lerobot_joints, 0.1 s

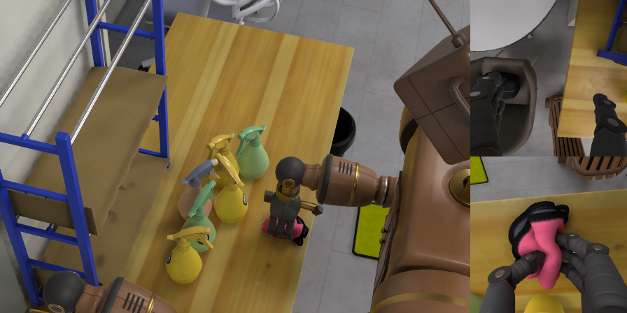R joints -11 15 104 15 -93 -86, 376 -318 24, 0 0 -100, 0 100 0, 12, tips 0 -13 143, 23 13 145, 0 18 147, -23 12 145. L joints 49 0 55 0 -104 90, 698 237 223, 0 0 -100, 0 -100 0, 126, tips 0 76 145, 23 -74 147, 0 -74 147, -23 -74 147. Torso joints 855. Camera 278 818 1640, 13 -63 -76, -97 -25 4
{"right_j1.pos": -11.2, "right_j2.pos": 15.5, "right_j3.pos": 104.2, "right_j4.pos": 15.2, "right_j5.pos": -92.5, "right_j6.pos": -86.1, "right_grip.pos": 10, "right_thumb_x.pos": 0.0, "right_thumb_y.pos": -12.5, "right_thumb_z.pos": 142.8, "right_index_x.pos": 23.0, "right_index_y.pos": 13.2, "right_index_z.pos": 145.5, "right_middle_x.pos": 0.0, "right_middle_y.pos": 17.5, "right_middle_z.pos": 146.8, "right_ring_x.pos": -23.0, "right_ring_y.pos": 11.8, "right_ring_z.pos": 145.1, "left_j1.pos": 48.6, "left_j2.pos": 0.0, "left_j3.pos": 55.4, "left_j4.pos": 0.0, "left_j5.pos": -104.0, "left_j6.pos": 90.0, "left_grip.pos": 100, "left_thumb_x.pos": 0.0, "left_thumb_y.pos": 75.8, "left_thumb_z.pos": 144.9, "left_index_x.pos": 23.0, "left_index_y.pos": -74.1, "left_index_z.pos": 146.5, "left_middle_x.pos": 0.0, "left_middle_y.pos": -74.1, "left_middle_z.pos": 146.5, "left_ring_x.pos": -23.0, "left_ring_y.pos": -74.1, "left_ring_z.pos": 146.5, "t1.pos": 855.0}

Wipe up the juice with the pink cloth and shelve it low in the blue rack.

{"right_j1.pos": -11.2, "right_j2.pos": 17.7, "right_j3.pos": 103.4, "right_j4.pos": 17.2, "right_j5.pos": -91.7, "right_j6.pos": -85.8, "right_grip.pos": 0, "right_thumb_x.pos": 0.0, "right_thumb_y.pos": 4.3, "right_thumb_z.pos": 134.7, "right_index_x.pos": 23.0, "right_index_y.pos": 5.2, "right_index_z.pos": 142.2, "right_middle_x.pos": 0.0, "right_middle_y.pos": 3.9, "right_middle_z.pos": 142.5, "right_ring_x.pos": -23.0, "right_ring_y.pos": 4.5, "right_ring_z.pos": 142.2, "left_j1.pos": 48.6, "left_j2.pos": -0.1, "left_j3.pos": 55.3, "left_j4.pos": -0.1, "left_j5.pos": -104.0, "left_j6.pos": 90.0, "left_grip.pos": 100, "left_thumb_x.pos": 0.0, "left_thumb_y.pos": 75.8, "left_thumb_z.pos": 144.8, "left_index_x.pos": 23.0, "left_index_y.pos": -74.1, "left_index_z.pos": 146.5, "left_middle_x.pos": 0.0, "left_middle_y.pos": -74.1, "left_middle_z.pos": 146.5, "left_ring_x.pos": -23.0, "left_ring_y.pos": -74.1, "left_ring_z.pos": 146.5, "t1.pos": 854.9}
